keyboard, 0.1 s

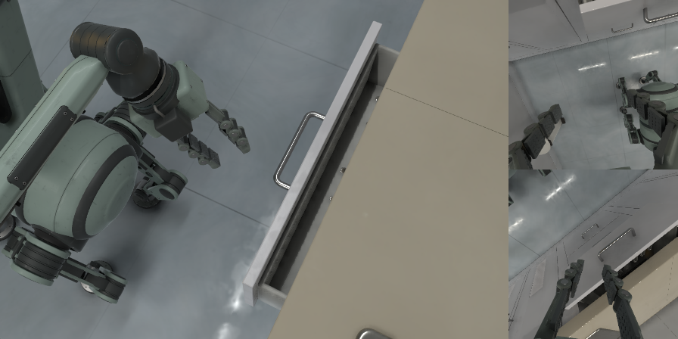R -48 668 321, 45 89 -5, 86 -42 28, 38. L 45 622 669, 0 100 0, -44 0 -90, 116. Camera 1486, -1 92 40, 100 1 0

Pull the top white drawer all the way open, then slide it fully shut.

R> d6 f6 w10 i1 e4 l2 x10
